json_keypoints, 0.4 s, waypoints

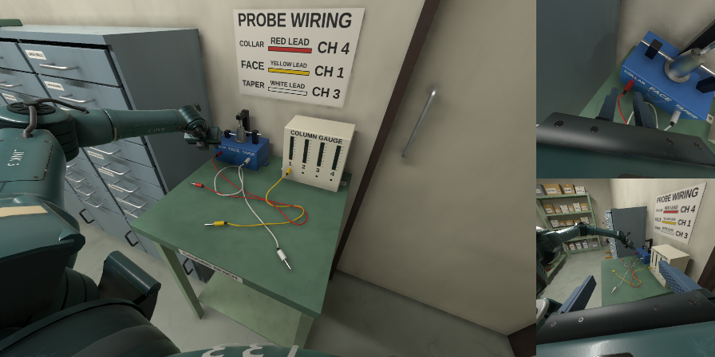R 438 -159 1172, 12 99 -12, 98 -10 14, 110. L 591 574 931, 58 32 -75, 48 -88 0, 27. Base. Head 30 38. Camera 104 43 1313, 68 40 -62, 51 -86 0
{"right": {"points": [424.0, -277.1, 1187.3, 374.4, -152.3, 1163.0, 502.4, -165.5, 1181.9]}, "left": {"points": [522.2, 535.8, 1020.7, 602.9, 553.5, 930.5, 580.0, 595.0, 930.7]}, "base": [0.0, 0.0, 0.000], "head": [0.531, 0.665]}

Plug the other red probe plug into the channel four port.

{"right": {"points": [424.0, -277.0, 1187.6, 374.5, -152.2, 1163.3, 502.4, -165.4, 1182.2]}, "left": {"points": [505.5, 484.1, 1019.8, 570.6, 535.0, 929.7, 531.7, 562.3, 929.5]}}
